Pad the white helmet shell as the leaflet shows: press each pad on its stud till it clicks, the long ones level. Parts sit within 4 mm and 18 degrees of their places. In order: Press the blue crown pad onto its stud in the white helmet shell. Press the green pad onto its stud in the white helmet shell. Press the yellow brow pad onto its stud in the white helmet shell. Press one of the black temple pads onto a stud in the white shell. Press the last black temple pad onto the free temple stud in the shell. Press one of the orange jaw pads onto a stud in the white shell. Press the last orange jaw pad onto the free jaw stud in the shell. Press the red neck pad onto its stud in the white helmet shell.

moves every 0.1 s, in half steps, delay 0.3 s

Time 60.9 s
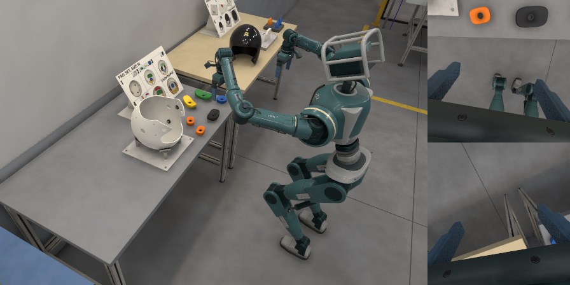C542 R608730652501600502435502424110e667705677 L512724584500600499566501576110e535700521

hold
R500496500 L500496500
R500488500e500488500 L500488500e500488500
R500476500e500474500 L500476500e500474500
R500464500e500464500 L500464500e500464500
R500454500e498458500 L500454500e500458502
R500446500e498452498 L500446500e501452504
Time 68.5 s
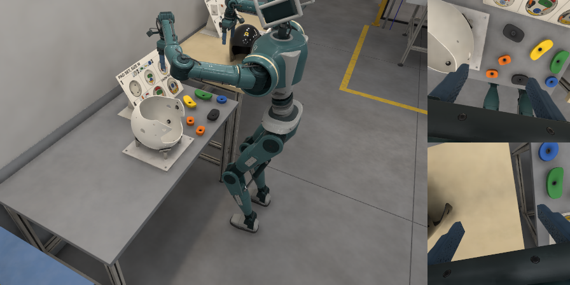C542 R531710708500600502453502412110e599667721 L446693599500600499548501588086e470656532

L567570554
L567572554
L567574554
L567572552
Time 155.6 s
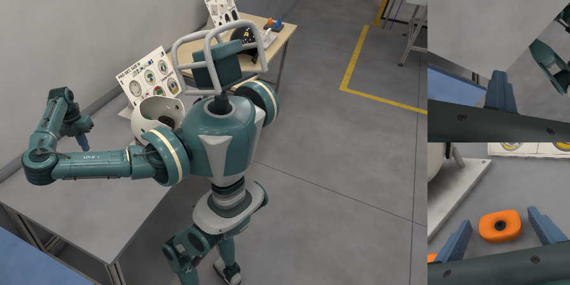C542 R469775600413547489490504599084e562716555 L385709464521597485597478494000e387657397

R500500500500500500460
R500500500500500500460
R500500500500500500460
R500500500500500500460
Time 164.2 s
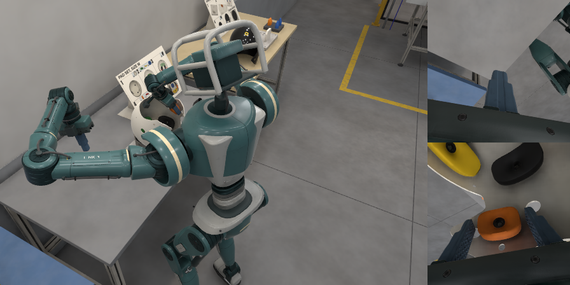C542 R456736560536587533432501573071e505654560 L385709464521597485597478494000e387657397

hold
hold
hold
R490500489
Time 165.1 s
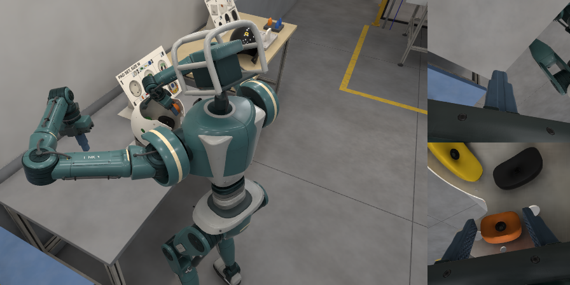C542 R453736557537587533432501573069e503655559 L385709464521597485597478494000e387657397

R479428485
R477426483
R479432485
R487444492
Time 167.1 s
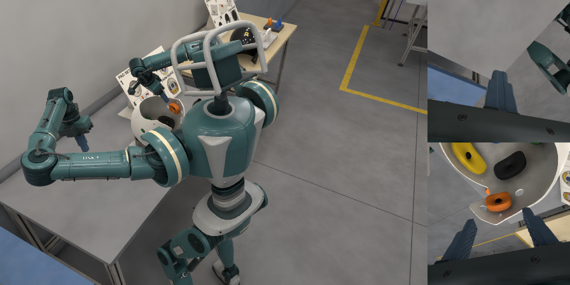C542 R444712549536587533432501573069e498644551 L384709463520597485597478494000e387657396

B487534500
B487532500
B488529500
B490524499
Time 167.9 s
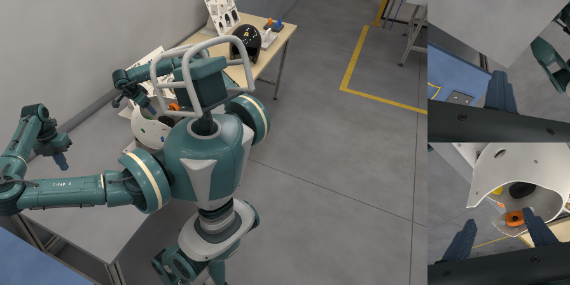C542 R433712525537587533432501573069e487644528 L373709439521597485597478494000e376657373

hold
hold
hold
R507486503494500501515e511484502
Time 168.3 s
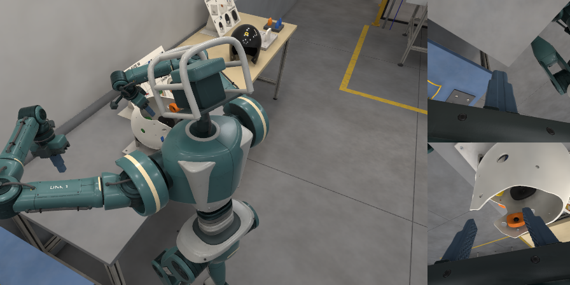C542 R433712524536587533432501573069e486644526 L372709438521597485597478494000e375657371

R513476508486498502500e523472506
R519474515476496504500e537480518
R523482519466496505500
R527488520462496506500
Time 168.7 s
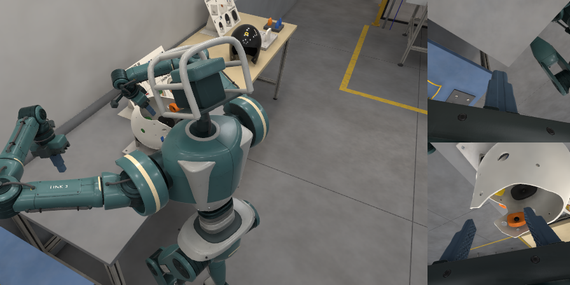C542 R433710525536588531432502573077e487643526 L372709438521597485597478494000e375657371

R531492519462496504500
R531496519462496506500
R531498519463498508500
R532498521463500510500
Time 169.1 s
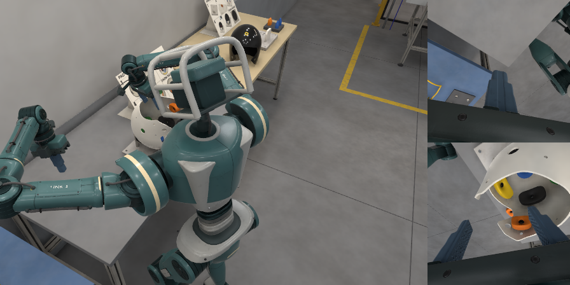C542 R439705527532594510429517568084e496642532 L372709438521597485597478494000e375657371

R532496521463500512500
R531496519463500512500
R531498519464502514500
R530500522466504514500
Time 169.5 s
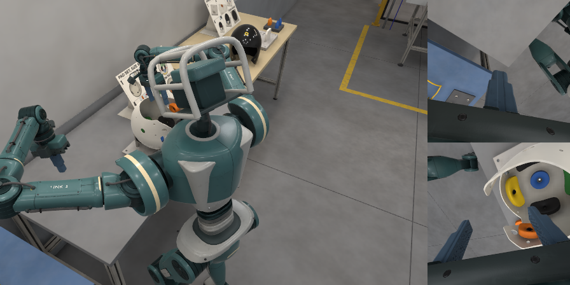C542 R445703531526595484426530561084e507646538 L372709438521597485597478494000e375657371

R530502524466504514500
R530502524466506516500
R532504525466508518500
R533504527469510519500
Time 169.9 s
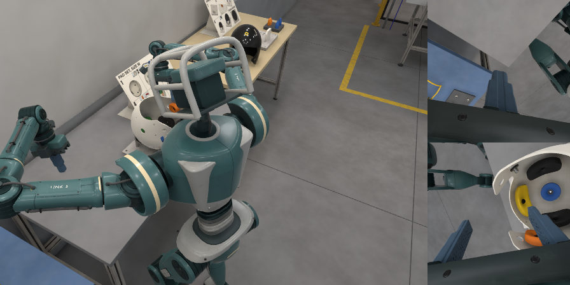C542 R452701535516590460424537553084e517652543 L372709438521597485597478494000e375657371

R533506527471510519500
R533510529471512519500
R533512531471514519500e541528502
R534514533473518521500e541524502
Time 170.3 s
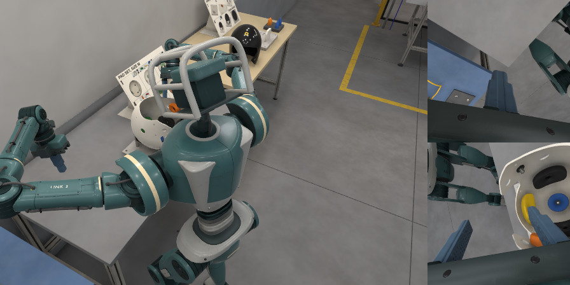C542 R458701540501579439422539549084e526659546 L372709438521597485597478494000e375657371

R533516531475520520500
R533520531477522520500
R531522531479522522500
R532526533481526521500
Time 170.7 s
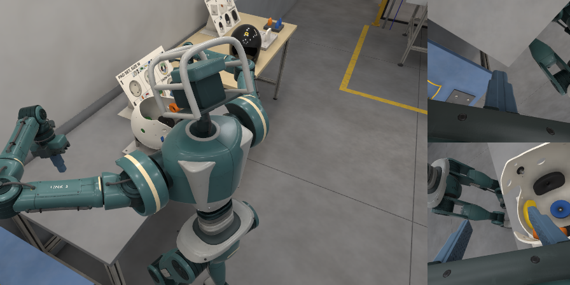C542 R465702548483564425422537550084e535665546 L372709438521597485597478494000e375657371

R532528535483528519500
R530530536485528519500
R530534536487530518500
R526540534490534516500
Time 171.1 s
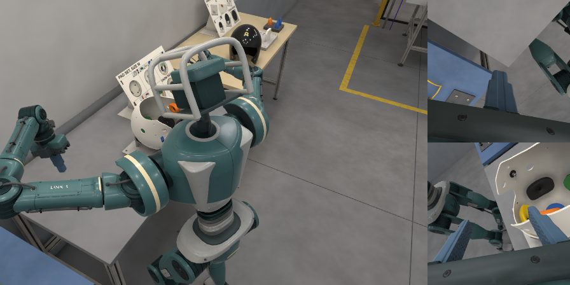C542 R471706555460548422426534558084e544672546 L372709438521597485597478494000e375658371

R526544534492534513500
R521548533496536513500
R519552531498536511500
R517556528499536508500
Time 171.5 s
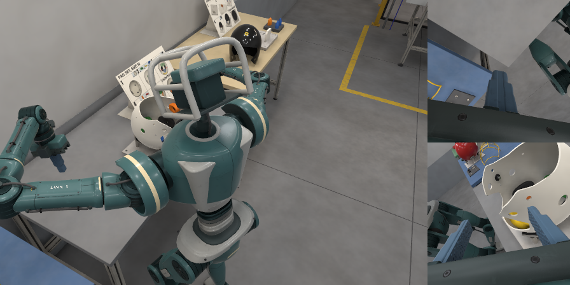C542 R477713564438535430437530571084e553679543 L372709438521597485597478494000e375658371

R514560526503538506500
R512562524504538501500
R510564523506538499500
R507564519508538499500
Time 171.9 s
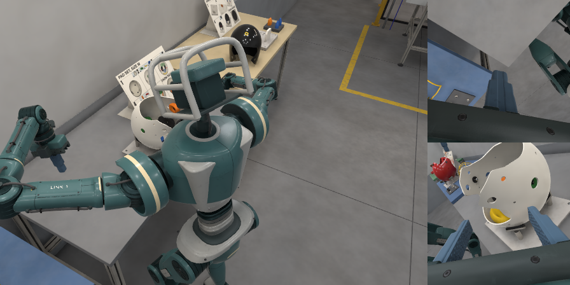C542 R480724571419528448455527585084e561683540 L372709438521597485597478494000e375658371

R509566517510538496500
R511568517511536492500
R509568519513534490500
R507568517514532488500
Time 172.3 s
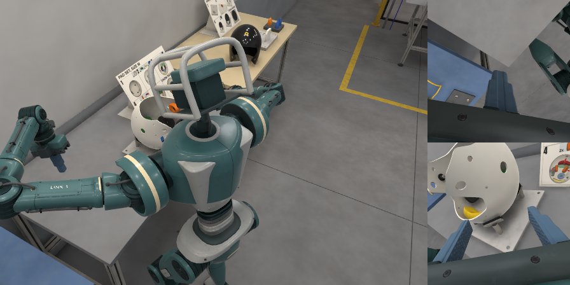C542 R482738576408531474481523595084e568686536 L372709438521597485597478494000e375658371

R506568513516532485500
R506566511514532484500
R507568509514528484500
R503564506510518488500
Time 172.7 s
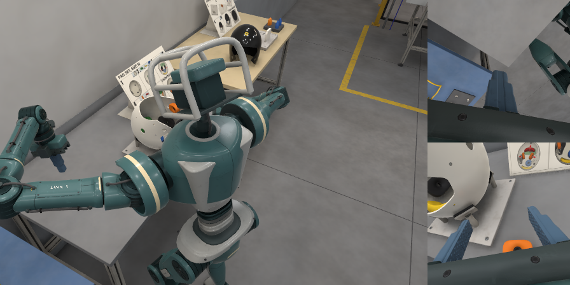C542 R483753580408539500506514599084e572688533 L372709438521597485597478494000e375658371

R501554504505510493500
R500532502
hold
R500500500
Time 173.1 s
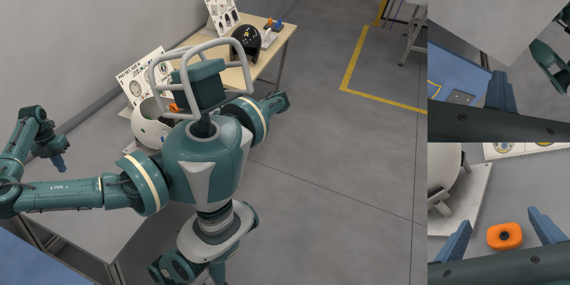C542 R483767582414547519523504597084e573692531 L372709438521597485597478494000e375658371

hold
hold
hold
R500498500
R498498502
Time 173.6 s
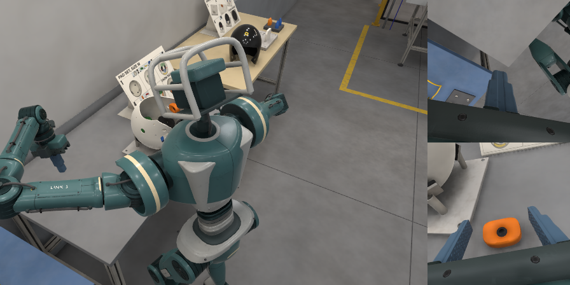C542 R483769583414547520525504597084e572695531 L372709438521597485597478494000e375658371

hold
R500500500
hold
hold
R500512498e492500503
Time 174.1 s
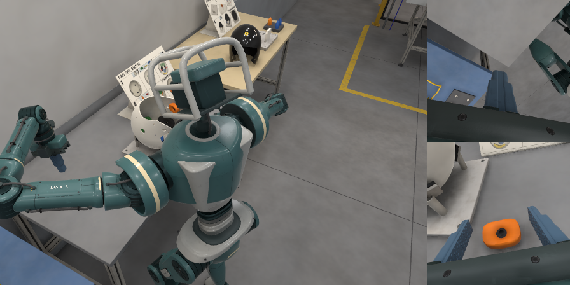C542 R483769583414547520525504597084e572695531 L372709438521597485597478494000e375658371

R501524494500500498500e490508502
R501530496e488516500
R502528498
R500518500
hold
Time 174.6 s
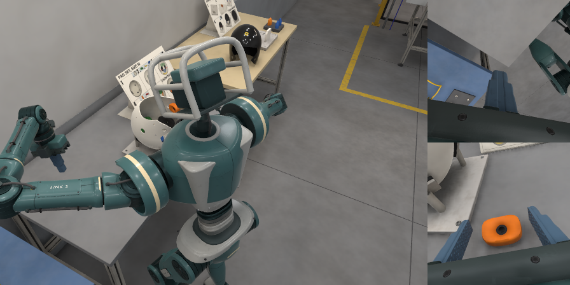C542 R484772582414548520525504597084e571695531 L372709438521597485597478494000e375657371

hold
R500500500500500500460
R500500500500500500460
R500500500500500500460
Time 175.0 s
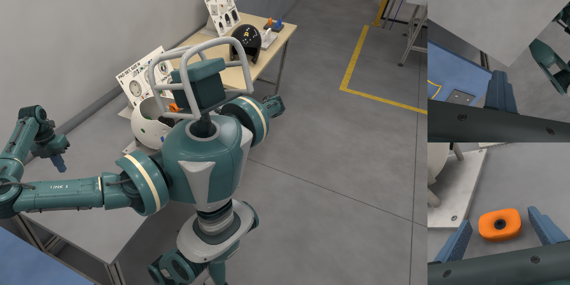C542 R484775582414548520525504597084e569698531 L372709438521597485597478494000e375657371

R500500498500500500460
R500500500500500500460
R500500500500500500490
R500500500500500500490
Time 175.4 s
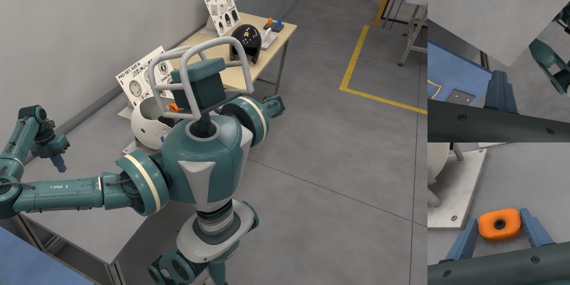C542 R484775582414548520525504597062e569698531 L372709438521597485597478494000e375657371

R500500500500500500490
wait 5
R500470500496500503500
R498440498491500506500
R497432496482498511500
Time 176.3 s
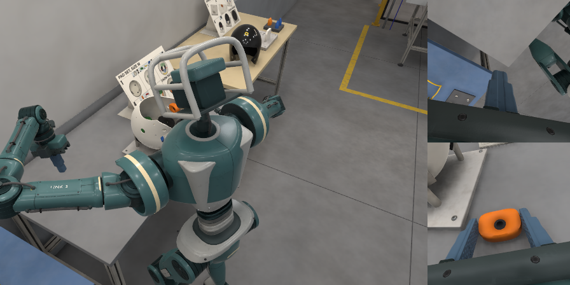C542 R484775582415548520525504597061e569698531 L372709438521597485597478494000e375657371

R495442493472496517500
R495448495466494518500
R497446494466492518500
R497444492466492516500
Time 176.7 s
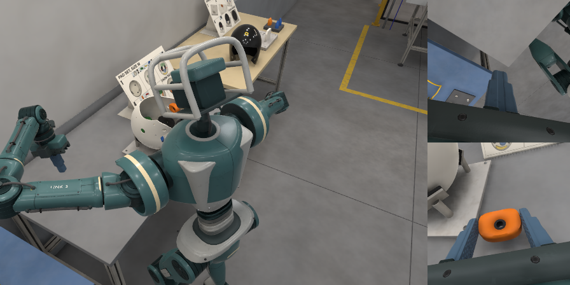C542 R483766582413546517524512596061e572692532 L372709438521597485597478494000e375657371

R497446492465492512500
R495446493465490510500
R494446491465490508500
R494444489464488506500
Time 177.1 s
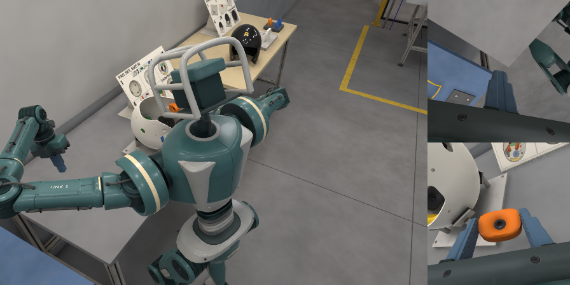C542 R483754581407537502517538591061e572688533 L372709438521597485597478494000e375657371

R492444489464488504500
R492446489464486500500
R492448487465486497500
R492448487467486495500
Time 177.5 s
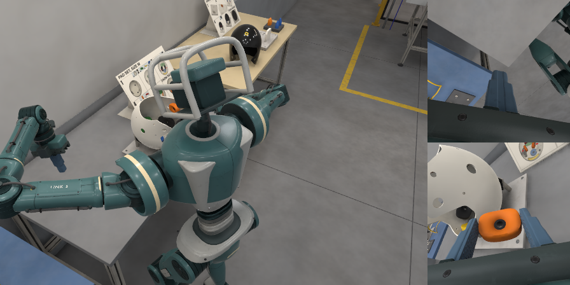C542 R482742580406530486508560579061e572685534 L372709438521597485597478494000e375657371

R490448487466486491500e482484513
R488448488466484489500e478484514
R486450486468484487500e476486514
R483452482469486483500
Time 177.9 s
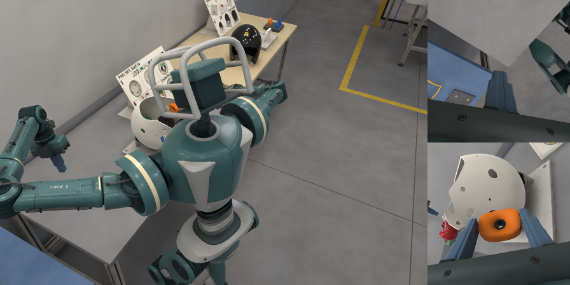C542 R480731578408526470502579562061e569683536 L372709438521597485597478494000e375657371

R485452482472486478500
R481454481474486478500
R478456479474488476500
R476460477476488474500
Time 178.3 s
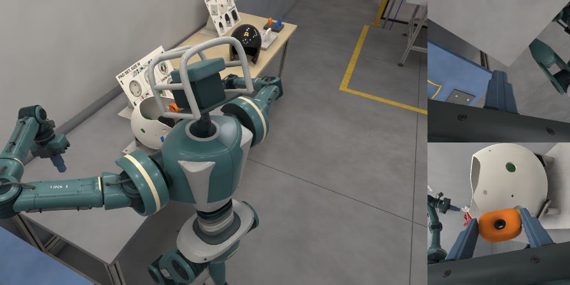C542 R477721575415526454505591541061e565680539 L372709438521597485597478494000e375657371

R474462476479490471500
R472466476481492469500
R472468476483492468500
R470470476484492466500
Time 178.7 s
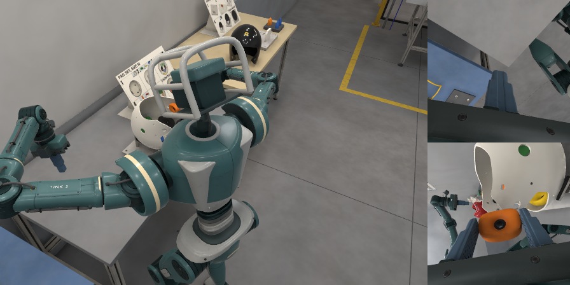C542 R472713570425530441519595525061e560676541 L372709438521597485597478494000e375657371

R470474478486494464500
R468474477490498463500
R468476475492500465500
R467480473494500464500e462464506
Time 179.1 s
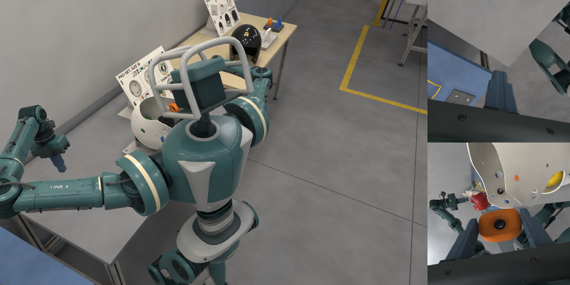C542 R466708565437538433540591514061e553672544 L372709438520597485597478494000e375657371

R467484473494502462500e462466504
R467486473496504462500
R468492475500506464500
R468494477502508463500
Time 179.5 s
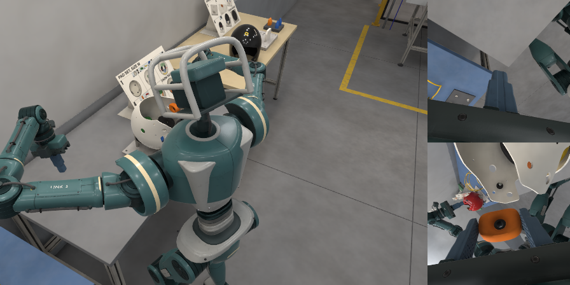C542 R459705560450549429562578509061e546666545 L372709438520597485597478494000e375657371

R468498477502510463500
R468500479505510465500
R468502479507512465500
R468504479507514467500
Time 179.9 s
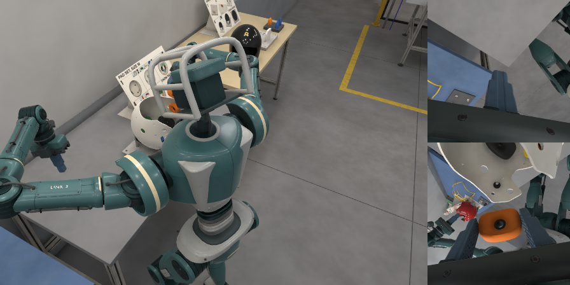C542 R453704555462561431582557505061e538660546 L372709438520597485597478494000e375658371

R468506477507516467500
R470508478509516468500
R471510482511518470500
R471514482513518470500
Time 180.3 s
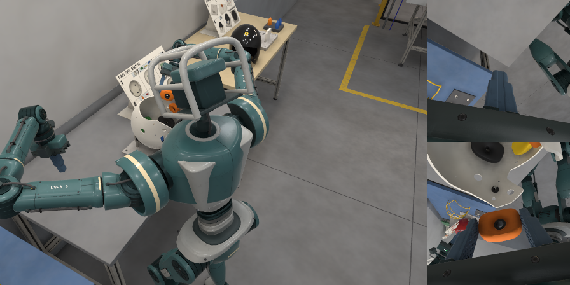C542 R448705550473572436594534499061e529655545 L372709438520597485597478494000e375658371

R471516484512518472500
R478520487509516478500
R487520492508512485500
R495514495
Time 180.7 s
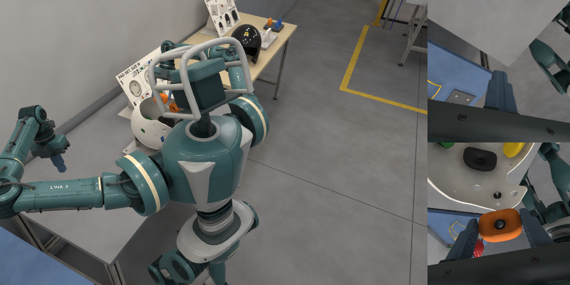C542 R443708547484582445599512489061e520651543 L372709438520597485597478494000e375658371

hold
hold
hold
R502518498
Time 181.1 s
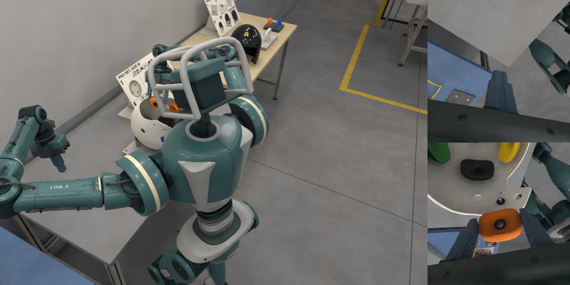C542 R440712545489586451598501480061e515649542 L372709438521597485597478494000e375658371

R501540494500500498500
R500558490e494518503
R498564486e492520503
R497562484e497524505
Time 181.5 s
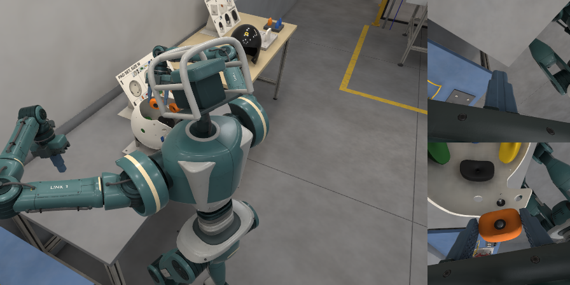C542 R440714545489586450598501481061e515650542 L372709438521597485597478494000e375658371

R499556484e495524505
R498546488e494520503
R496540488e494516501
R498534488e496512501
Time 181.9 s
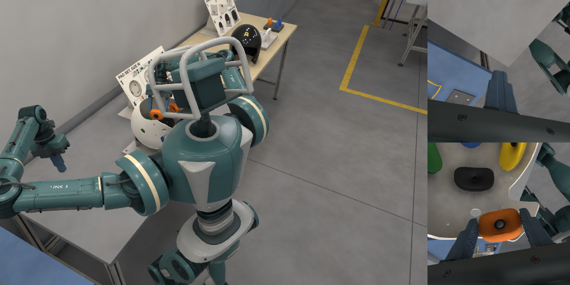C542 R440727542490586450598500481061e514654543 L372709438521597485597478494000e375657371

R498526488
R499514492
R499506496
hold
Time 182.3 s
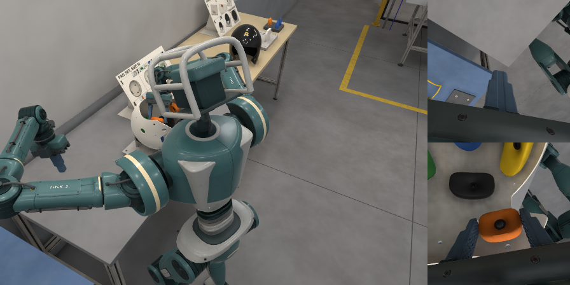C542 R440735539490586450598500480061e513658543 L372709438521597485597478494000e375657371

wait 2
R501500496
R501502492500500502500
R498500490
R498500490
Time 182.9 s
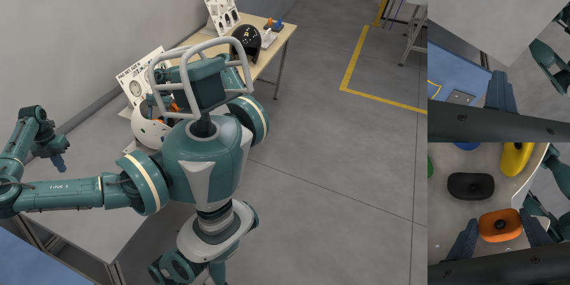C542 R439737539490586450598500480061e513659543 L372709438521597485597478494000e375657371

R498500490
R498500490
R499498492
R499500492
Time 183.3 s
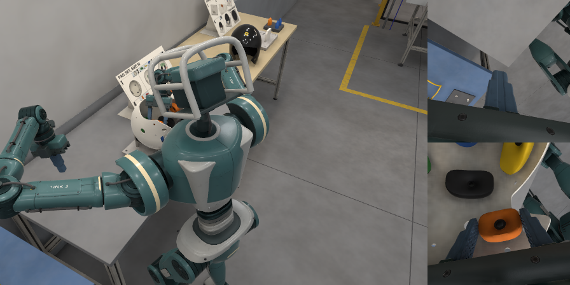C542 R439737537489586451598501480061e513658543 L372709438521597485597478494000e375657371

R499500492
R498500490
R498500490
R500498490
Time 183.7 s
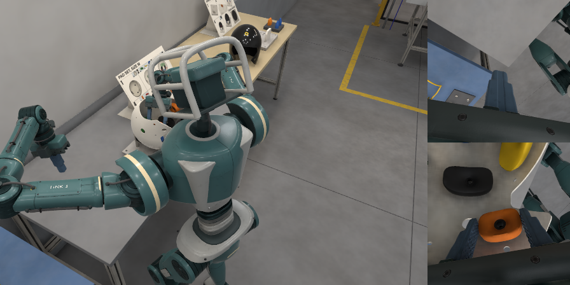C542 R439737535489586451598501480061e513658543 L372709438521597485597478494000e375657371

hold
R500500500
hold
hold
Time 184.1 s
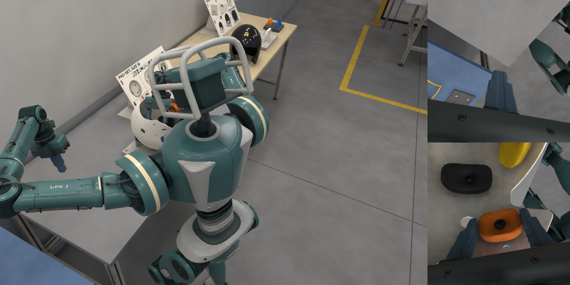C542 R439737533489586451598501480061e513657543 L372709438521597485597478494000e375657371

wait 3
R502500500502500500509
hold
R502500500500500498500
R502500498500500498514
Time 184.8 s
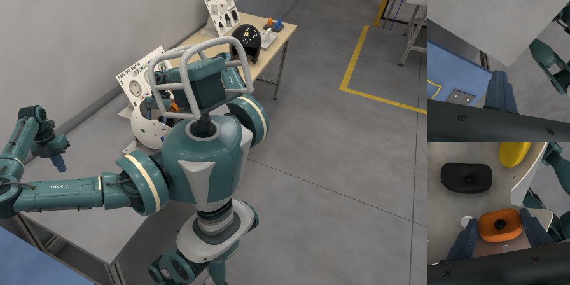C542 R439737533489586450598501481061e513658543 L372709438521597485597478494000e375657371

R502500498500500500508
hold
hold
hold
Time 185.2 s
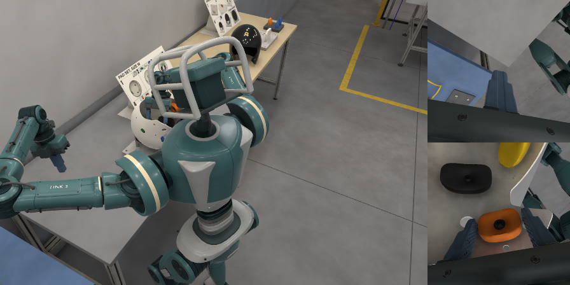C542 R439737533490586451598501481070e513657543 L372709438521597485597478494000e375657371

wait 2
R503500516
R505496530
R503484534
R501470532500500498500
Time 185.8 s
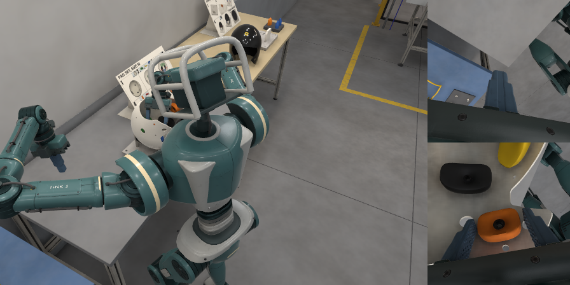C542 R439737533489587451598501481070e513657543 L372709438521597485597478494000e375657371

R498454527
R498442523
R500428522
R504418524
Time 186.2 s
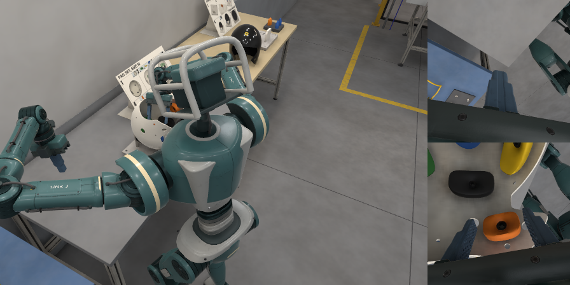C542 R439734539489586451598501481070e513657543 L372709438521597485597478494000e375657371

R513414528
R525414532504498501500
R549426539513492508500
R570440544520486513500
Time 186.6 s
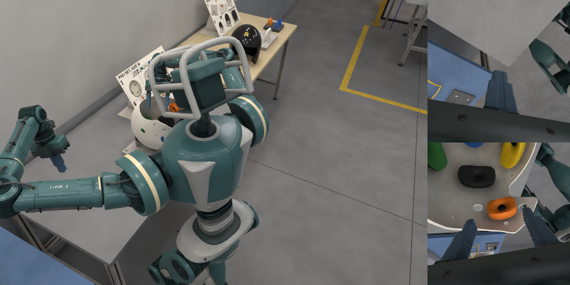C542 R440719545490587451598500481070e514652542 L372709438521597485597478494000e375657371

R581450548524484512500e585468499
R583454550524484512500e586474494
R583458548524484512500e586484492
R585462549525484514500e590494490
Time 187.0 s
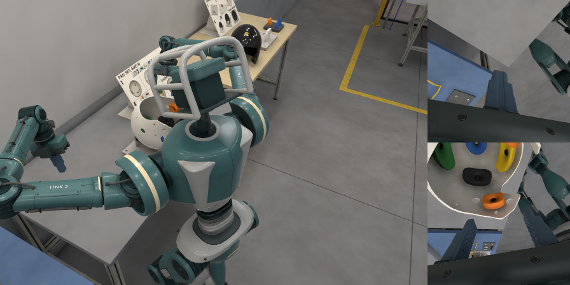C542 R447704552488589456599505484070e525645542 L372709438521597485597478494000e375657371

R584464547527482514500e589500486
R584466545526484512500
R584466545526484512500
R582466546524484512500
